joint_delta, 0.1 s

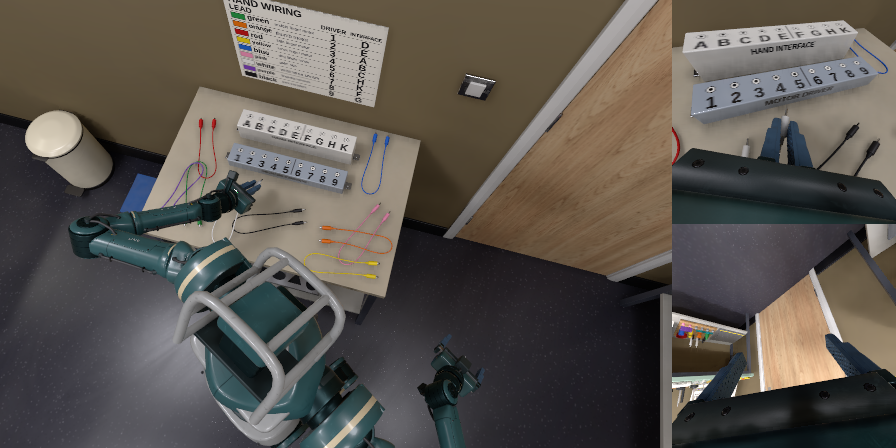R joints 78 89 -107 137 -158 50 -104, 410 -329 99, 71 0 -71, 0 100 0, 110. L joints 95 125 -132 134 6 -27 -120, 313 462 75, 78 15 -61, 10 -99 -11, 11. Torso joints 386. Base. Camera 63 -134 1344, 26 24 -93, 74 -68 3

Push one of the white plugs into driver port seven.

R497498497497493498505500 L542510467484441547454489 T502 B500500500
